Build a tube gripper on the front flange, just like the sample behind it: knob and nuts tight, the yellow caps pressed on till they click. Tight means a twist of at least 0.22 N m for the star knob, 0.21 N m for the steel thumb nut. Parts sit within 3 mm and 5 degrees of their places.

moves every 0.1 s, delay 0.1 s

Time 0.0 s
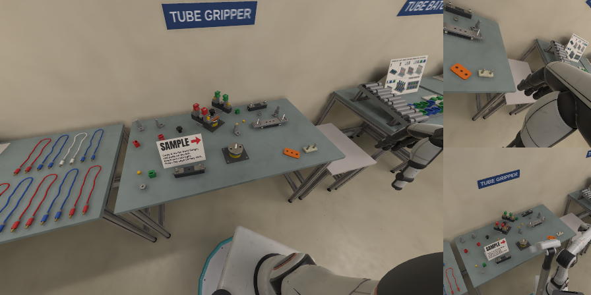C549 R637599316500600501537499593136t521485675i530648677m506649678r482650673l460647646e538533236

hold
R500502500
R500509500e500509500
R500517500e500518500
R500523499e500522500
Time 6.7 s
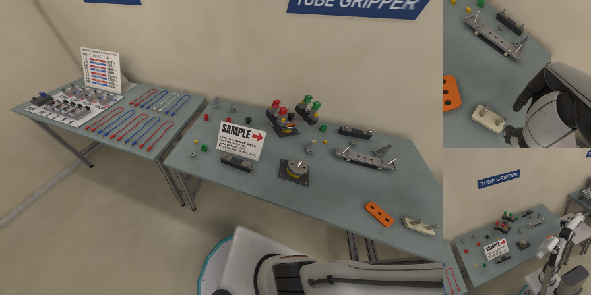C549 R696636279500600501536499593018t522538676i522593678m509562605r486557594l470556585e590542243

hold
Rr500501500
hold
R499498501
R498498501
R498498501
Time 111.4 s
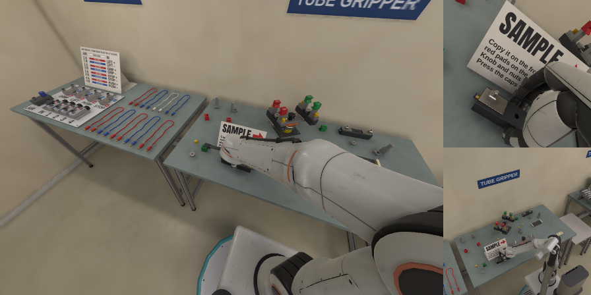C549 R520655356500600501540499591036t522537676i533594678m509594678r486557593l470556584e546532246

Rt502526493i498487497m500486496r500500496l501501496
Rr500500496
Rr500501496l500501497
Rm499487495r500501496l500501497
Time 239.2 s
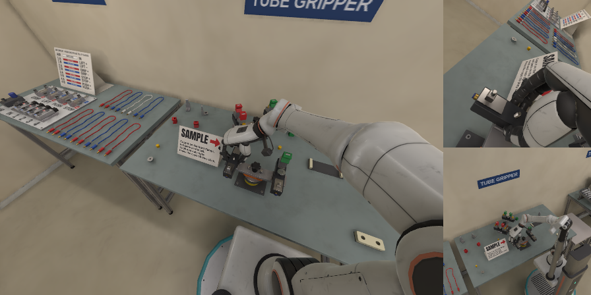C549 R514634345498600498408499539028t522541676i533590678m509591677r486561579l469559572e548532242

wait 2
R501500500t501519495i499490497m500492497
Rt500506499i500497499m500497499
R501499499t500501500i500500499m499500500
R501499499t500500499i499500500m499500500
R501498500t500500499i499500500m500501500
R501497500t500500499i500501500m500501499
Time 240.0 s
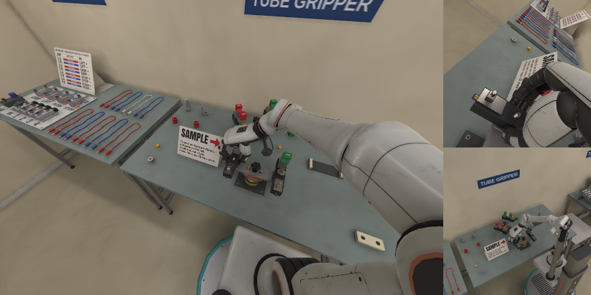C549 R514634345498600498408499539037t522536676i533594678m509595678r486561579l469559572e549532242

R502494499t500496500i500506499m500505499r500499502l500499502
R502489499t500490500i500513499m500512499r500498506l501497504
R501481499t499489500i500513499m500512500r500495507l501497507
R499476500t499494500i501507500m500507501r500498508l501499504
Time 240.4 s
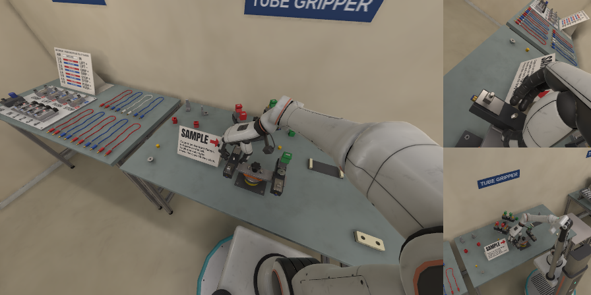C549 R515630345498600498408499539054t522529676i533604678m509604677r486559583l469557576e549532241

R490478501i501501501m500501501l500500503
R479483503r500500506l500500502
R466487504500501500500i500499500r500500503l500500502
R457491506r500500503l501500502
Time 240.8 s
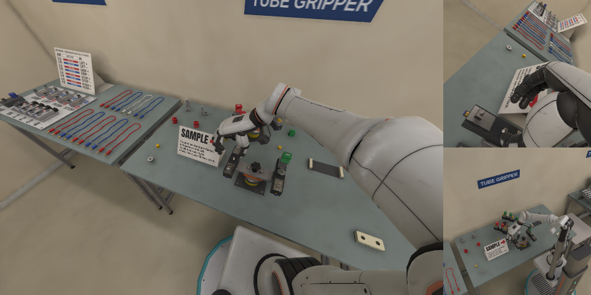C549 R508621346499600498408499539061t521525676i534607678m509607678r486557592l469556581e549532239

R449496507501501500500r500500502l501500502
R443500509501502501500l501500503
R438502510501502501500
R438504511l500499502
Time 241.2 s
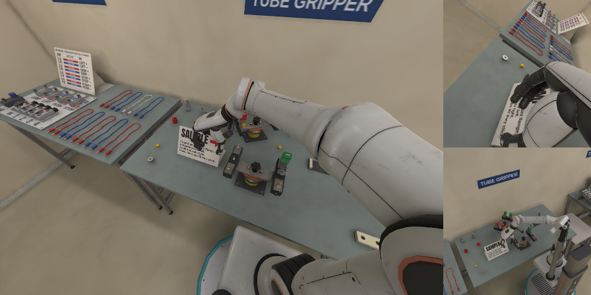C549 R485620350500600498409501541060t521525676i534607678m509607678r486557594l470556584e547532245

R436507511502502502500
R435509511
R436510509502502502500
R438512509
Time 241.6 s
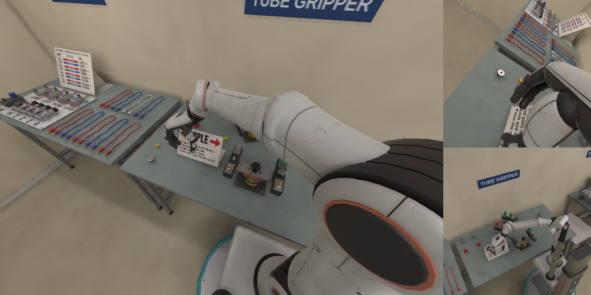C549 R456624355501600498410502543060t521525676i534607678m509607678r486557594l469555585e539534258

R440515510502501502500
R440518511502502502500
R445518510
R450516509502501502500
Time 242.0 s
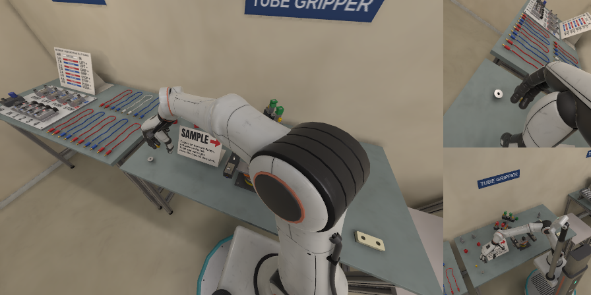C549 R430631359501600498411502545060t521525676i534607678m509607678r486557594l469555585e526540270

R459517507502501502500
R468519504
R480519502
R489518501501501502500
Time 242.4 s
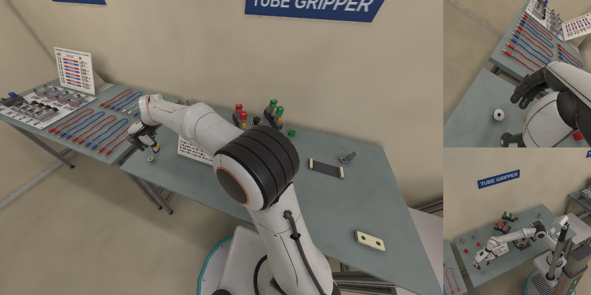C550 R413639362501600499411501546060t521525676i534607678m509607678r486557594l469555585e514548278

R497515501
R500510500
R501505499
R501501499
